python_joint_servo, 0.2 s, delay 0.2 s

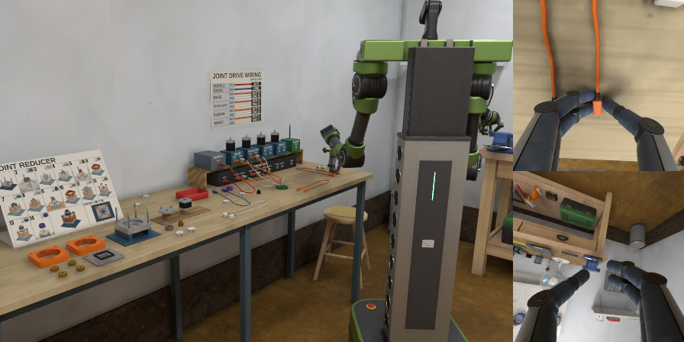R joints 23 3 137 -46 -80 -97, 494 -495 1091, 69 -41 -60, 33 91 -23, 24, tips 0 -21 145, 12 20 147, -12 20 146. L joints 13 18 89 -147 84 -50, 605 279 836, -3 -3 -100, 75 -66 0, 11, tips 0 14 144, 12 -15 145, -12 -15 146. Torso joints 599. Base. Camera -1920 599 1443, 97 5 -24, 5 -100 0
right.servo_j([0.399, 0.052, 2.400, -0.797, -1.398, -1.701])
right.gripper.move(0.024)
right.move_thumb(0.000, -0.021, 0.145)
right.move_index(0.012, 0.020, 0.147)
right.move_middle(-0.012, 0.020, 0.146)
left.servo_j([0.231, 0.313, 1.555, -2.564, 1.464, -0.880])
left.gripper.move(0.011)
left.move_thumb(0.000, 0.014, 0.144)
left.move_index(0.012, -0.015, 0.145)
left.move_middle(-0.012, -0.015, 0.146)
torso.move(0.599)
base.move(0.000, 0.000, 0.000)

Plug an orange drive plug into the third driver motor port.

right.gripper.move(0.025)
right.move_index(0.012, 0.021, 0.147)
right.move_middle(-0.012, 0.020, 0.147)
left.servo_j([0.231, 0.313, 1.551, -2.563, 1.463, -0.881])
left.gripper.move(0.000)
left.move_thumb(0.000, 0.010, 0.143)
left.move_index(0.012, -0.011, 0.144)
left.move_middle(-0.012, -0.010, 0.145)
